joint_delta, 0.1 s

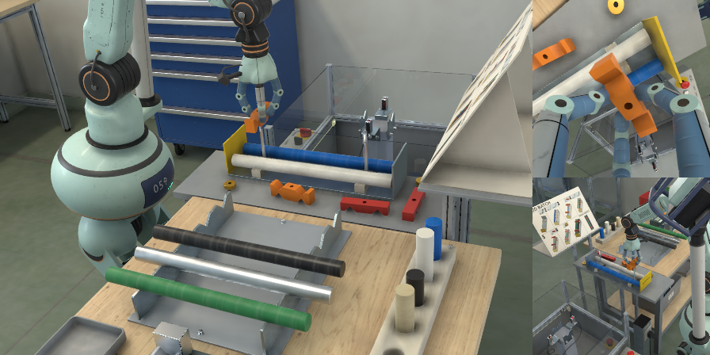R joints -1 6 112 1 56 -117, 396 9 1056, -2 1 -100, -47 88 2, 27, tips 0 -19 146, 23 12 147, -16 10 145. Torso joints 277. Base. Camera 1054 -1213 1687, -41 76 -50, 90 42 -11

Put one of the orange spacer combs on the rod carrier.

R500504504500492500485t501505498i486490493m506502498 B500500500
